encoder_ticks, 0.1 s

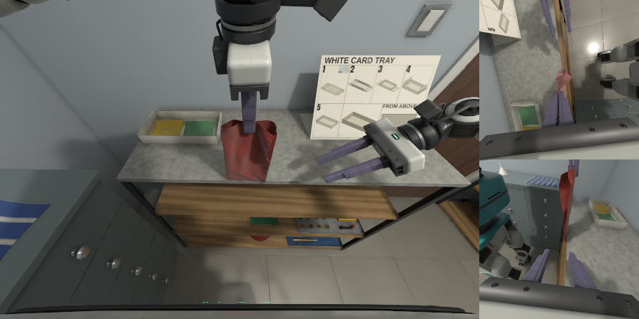R joints 101 77 -110 102 -37 64 -81, 417 -227 1010, 1 79 -61, 100 -1 -1, 50. L joints 115 12 -85 93 -76 94 -8, 429 -20 1142, 20 -6 -98, -98 1 -20, 2. Torso joints 385. Base. Head 0 49. Camera 148 0 1352, 66 0 -75, 0 -100 0
3198,2921,792,3214,1627,2773,1123,50,3360,2185,1081,3104,1187,3116,1953,2,385,0,0,2048,2048,2601

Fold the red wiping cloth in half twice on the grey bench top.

3198,2920,792,3214,1627,2773,1123,50,3365,2176,1095,3063,1222,3144,1931,0,385,0,0,2048,2047,2601
